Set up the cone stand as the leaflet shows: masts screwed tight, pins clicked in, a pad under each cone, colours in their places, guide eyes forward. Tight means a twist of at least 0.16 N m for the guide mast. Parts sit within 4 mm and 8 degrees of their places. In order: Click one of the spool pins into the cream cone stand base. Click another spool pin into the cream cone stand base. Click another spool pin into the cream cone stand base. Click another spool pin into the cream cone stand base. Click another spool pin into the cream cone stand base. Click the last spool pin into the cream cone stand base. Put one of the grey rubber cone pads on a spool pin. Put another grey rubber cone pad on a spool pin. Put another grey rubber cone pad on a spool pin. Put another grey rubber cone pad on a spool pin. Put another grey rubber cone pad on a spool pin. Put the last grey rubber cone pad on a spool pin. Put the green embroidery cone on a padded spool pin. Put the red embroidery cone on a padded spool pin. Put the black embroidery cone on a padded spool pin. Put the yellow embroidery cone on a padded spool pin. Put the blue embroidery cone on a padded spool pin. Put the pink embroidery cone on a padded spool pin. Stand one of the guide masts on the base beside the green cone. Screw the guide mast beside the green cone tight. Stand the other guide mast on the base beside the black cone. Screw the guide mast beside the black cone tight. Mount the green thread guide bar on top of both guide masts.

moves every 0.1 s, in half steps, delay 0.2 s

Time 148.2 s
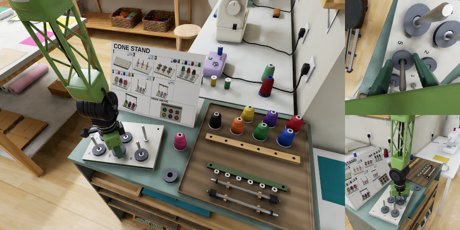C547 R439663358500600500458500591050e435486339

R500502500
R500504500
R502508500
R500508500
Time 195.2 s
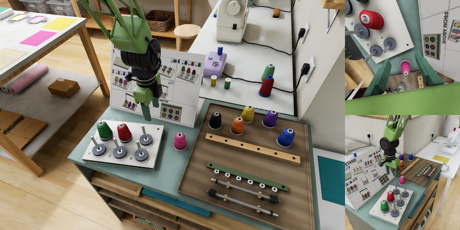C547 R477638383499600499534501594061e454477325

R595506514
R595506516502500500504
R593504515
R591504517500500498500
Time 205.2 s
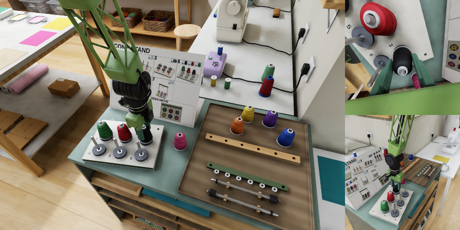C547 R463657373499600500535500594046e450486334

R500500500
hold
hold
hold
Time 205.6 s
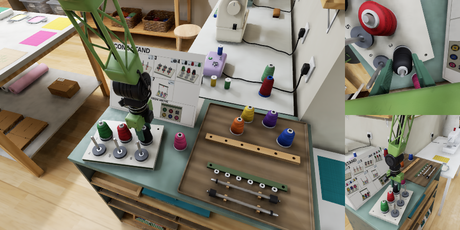C547 R463657373499600500535500594046e450486334

hold
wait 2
R500500500500500500514
R500500500500500500510
hold
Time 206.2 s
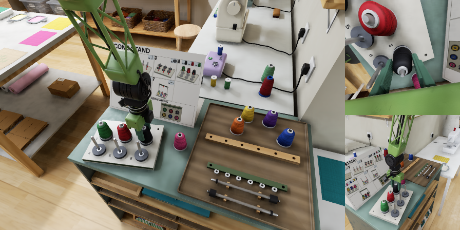C547 R463657373499600500535500594046e450486334

hold
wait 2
R500490500
R498476500
R498458500
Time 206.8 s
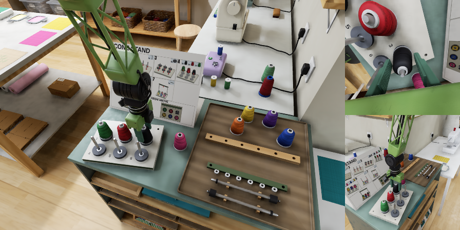C547 R463657373499600500535500594056e450485333

R500444500
R504430501
R509422504
R523434505
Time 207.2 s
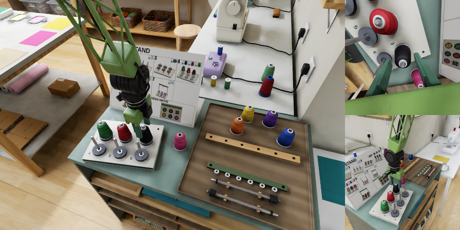C547 R463645373499600500535500594056e448476328

R543454510500500500504
R568482518
R583498523
R591508523
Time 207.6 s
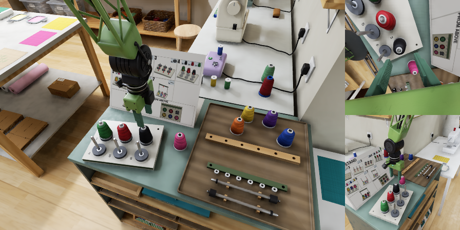C547 R470635375500600500535500594060e452471322

R592506521
R590504520
R589504522
R589506524
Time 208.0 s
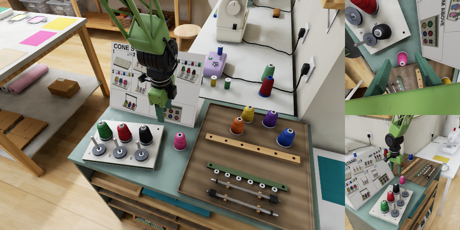C547 R492636380499600500535500594060e464477321

R591508525
R593506525
R591506523500500500504
R589504522
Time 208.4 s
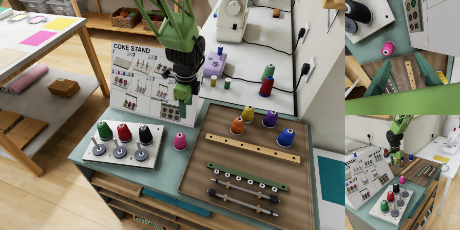C547 R509637385499600500535500594060e475485321

R587504522500500498500
R587504522
R587504524
R586504526
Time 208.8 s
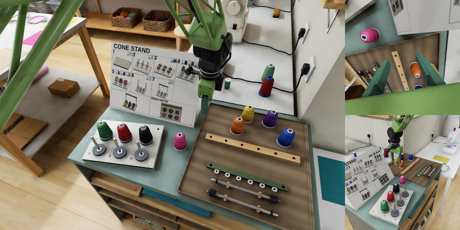C547 R530638390499600500535501594064e485493321

R588504526
R589506524
R591506523
R589504524
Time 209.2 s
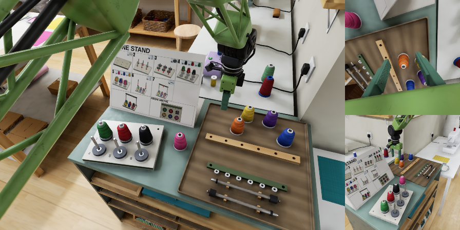C547 R549639395499600500535501594064e495505321

R584506525
R572524518
R553544512
R527564506
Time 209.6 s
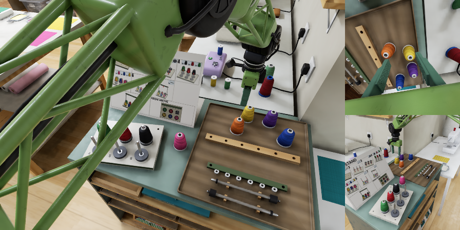C547 R565640400499600500535501594064e504520322

R508574502
R500574500
R500564502
R500550500
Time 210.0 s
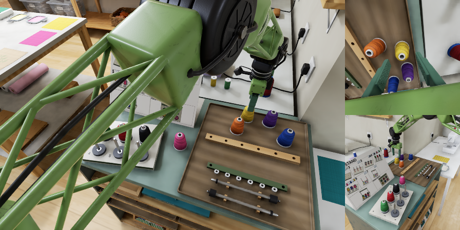C547 R570654401499600500535500594064e507533324

R500534500
R500518500
hold
hold
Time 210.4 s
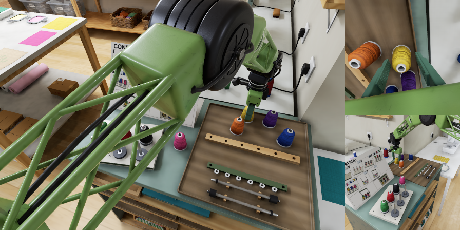C547 R570664401500600500535500594064e508539325

hold
R498500498500500500490
R495500497500500500473
hold
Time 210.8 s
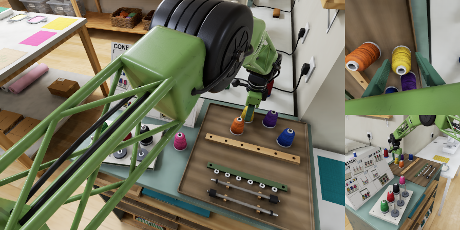C547 R570664401500600500535500594062e508538325

hold
hold
hold
hold
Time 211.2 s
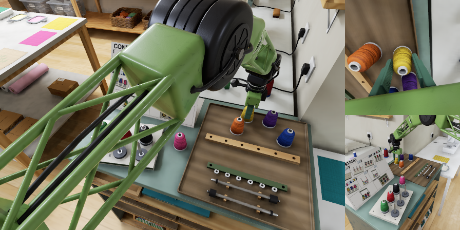C547 R569663401500600500535500594045e508538325

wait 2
R500488498
R502472498
R502454500
R500442500
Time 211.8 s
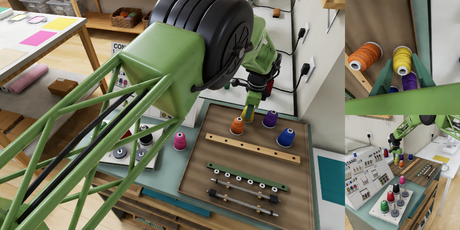C547 R570661400500600500535500594045e508536324

R500426500
R498414500
R496410499
R492412500
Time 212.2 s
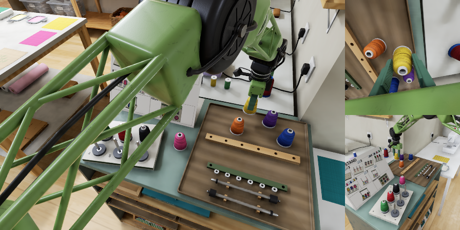C547 R570646401500600500535500594045e506525322

R480424497
R463442493
R442464487
R424480483
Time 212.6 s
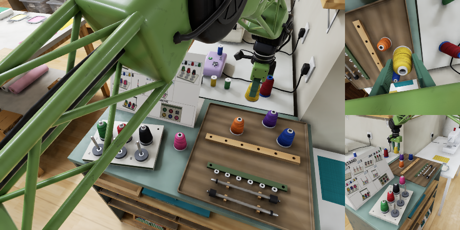C547 R564629400500600500535500594045e501512320

R412494480
R411500478
R411500476
R411500478
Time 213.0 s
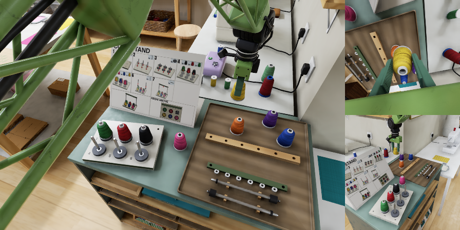C547 R548628396500600500535500594045e492498319

R411500478
R411498478
R409498477
R409498477
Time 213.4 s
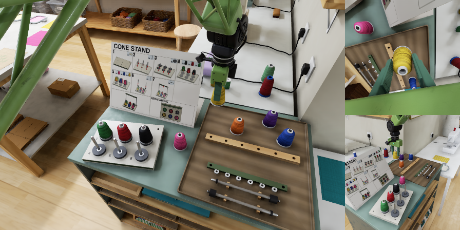C547 R529628391500600500535500594045e482487318

R409500477
R409500475
R409498475
R411498478
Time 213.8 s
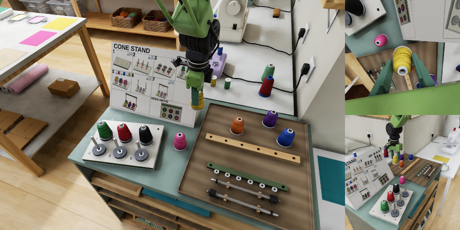C547 R507628385500600500535500594045e471478318

R413500478
R412500480
R413500478
R412500480
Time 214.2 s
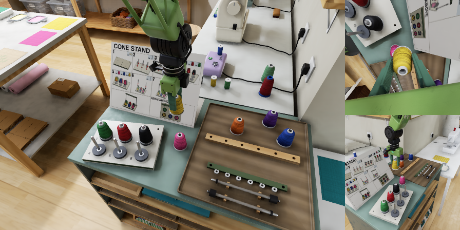C547 R488628380500600500535500594045e460471318

R413500478
R411502478
R411500478
R408498479
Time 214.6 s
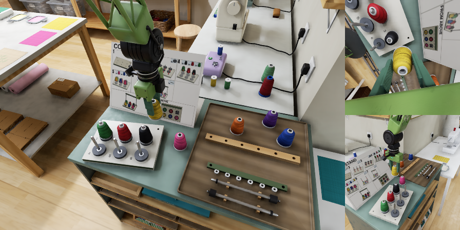C547 R471628376500600500535500594045e449466319

R406498479
R409500477
R411498476
R411498478
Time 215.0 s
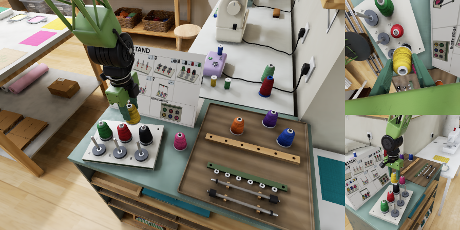C547 R451628372500600500535500594045e437462319

R408498479
R408500479
R410500480
R418502481
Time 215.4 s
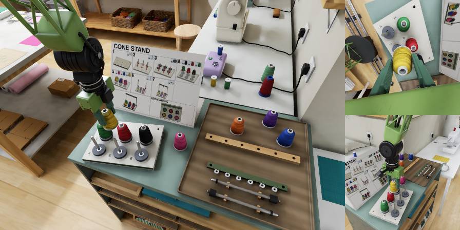C547 R432628367500600500535500594045e424459320

R440518484
R465532490
R487536495
R495530497
